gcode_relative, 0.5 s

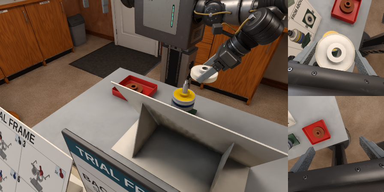R 455 -77 370, 0 0 -100, 0 -100 0, 110. L 370 374 219, 15 -55 -82, -97 -26 0, 89. Camera 921 571 553, -59 -50 -63, -65 76 1

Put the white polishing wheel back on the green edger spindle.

T1 G91 G1 X0.0 Y-0.2 Z0.0
T2 G91 G1 X18.5 Y-40.4 Z-13.0 A0.0 B0.0 C0.0 S78.9
